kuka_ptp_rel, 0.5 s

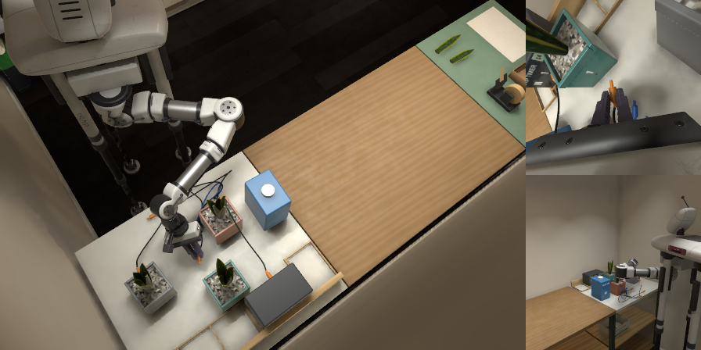R joints -73 93 94 128 126 79 -46, 731 115 85, 53 24 -81, -13 -93 -36, 13. Torso joints 662. Base. Camera 1112 162 1465, -39 16 -91, 31 95 4

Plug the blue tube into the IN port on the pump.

PTP_REL {A1 3.70, A2 -2.61, A3 6.12, A4 -5.04, A5 6.73, A6 -1.98, A7 -0.92}
GRIP(0.3)
